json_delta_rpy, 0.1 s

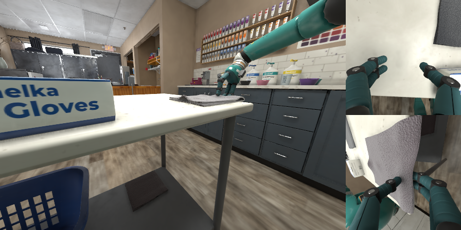R 463 -500 869, 2 68 -73, -1 -73 -68, 15, tips 0 -13 145, 12 18 146, -12 22 147. L 499 290 972, 30 0 -95, 1 -100 0, 70, tips 0 44 146, 12 -42 147, -12 -43 147. Head -34 14. Camera 166 -53 907, 80 -55 -25, -56 -83 0

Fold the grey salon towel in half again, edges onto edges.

{"right": {"position": {"x": -0.2, "y": -0.3, "z": 0.8}, "grip": 0.09, "thumb": {"thumb_x": 0.0, "thumb_y": 1.4, "thumb_z": 0.0}}}
